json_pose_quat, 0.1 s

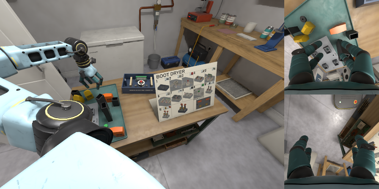R 383 -260 313, 0 0 -100, 0 100 0, 112, tips 19 -66 131, 19 66 131, -19 66 131, -19 -66 131. L 253 563 189, 0 0 -100, 53 -85 0, 46, tips 19 31 131, 19 -31 131, -19 -31 131, -19 30 131. Base. Head 42 48. Camera 111 54 603, 49 45 -75, 67 -74 0
{"right": {"position": [0.383, -0.260, 0.313], "rotation": [0.001, -0.001, -1.000, -0.001], "gripper": 0.112, "thumb": [0.019, -0.066, 0.131], "index": [0.019, 0.066, 0.131], "middle": [-0.019, 0.066, 0.131], "ring": [-0.019, -0.066, 0.131]}, "left": {"position": [0.253, 0.563, 0.189], "rotation": [0.001, -0.961, -0.276, 0.000], "gripper": 0.046, "thumb": [0.019, 0.031, 0.131], "index": [0.019, -0.031, 0.131], "middle": [-0.019, -0.031, 0.131], "ring": [-0.019, 0.030, 0.131]}, "base": [0.000, 0.000, 0.000], "head": [0.734, 0.839]}

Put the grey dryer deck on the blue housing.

{"right": {"position": [0.382, -0.260, 0.314], "rotation": [0.000, -0.001, -1.000, -0.001]}, "left": {"position": [0.216, 0.561, 0.183], "rotation": [0.001, -0.931, -0.366, 0.001]}}
